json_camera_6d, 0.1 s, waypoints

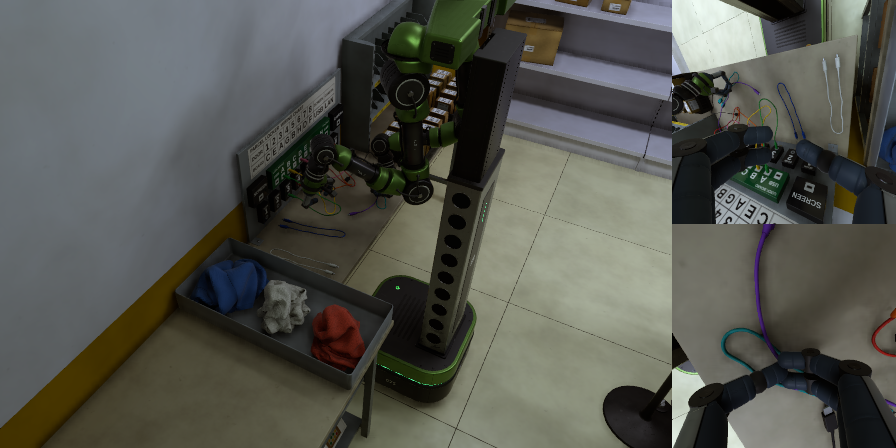R 176 -120 2335, -23 68 70, -70 -61 37, 0, tips 0 -5 130, 12 3 131, -12 4 131. L -53 -89 1860, 13 35 93, -64 74 -20, 22, tips 0 20 129, 12 -19 130, -12 -19 130. Base. Camera 1490, 1 -74 -67
{"right": {"position": [0.176, -0.120, 2.335], "rotation": [-0.677, 0.403, -0.616, -0.700, -0.612, 0.369], "gripper": 0.000, "thumb": [0.000, -0.005, 0.130], "index": [0.012, 0.003, 0.131], "middle": [-0.012, 0.004, 0.131]}, "left": {"position": [-0.053, -0.089, 1.860], "rotation": [0.759, 0.566, -0.321, -0.638, 0.745, -0.195], "gripper": 0.022, "thumb": [0.000, 0.020, 0.129], "index": [0.012, -0.019, 0.130], "middle": [-0.012, -0.019, 0.130]}, "base": [0.000, 0.000, 0.000]}

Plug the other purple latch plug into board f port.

{"right": {"position": [0.180, -0.118, 2.336], "rotation": [-0.539, 0.523, -0.661, -0.818, -0.512, 0.262], "gripper": 0.000, "thumb": [0.000, 0.002, 0.123], "index": [0.012, -0.001, 0.127], "middle": [-0.012, -0.001, 0.127]}, "left": {"position": [-0.053, -0.089, 1.860], "rotation": [0.760, 0.571, -0.311, -0.639, 0.744, -0.196], "gripper": 0.022, "thumb": [0.000, 0.021, 0.129], "index": [0.012, -0.019, 0.130], "middle": [-0.012, -0.018, 0.130]}, "base": [0.000, 0.000, 0.000]}
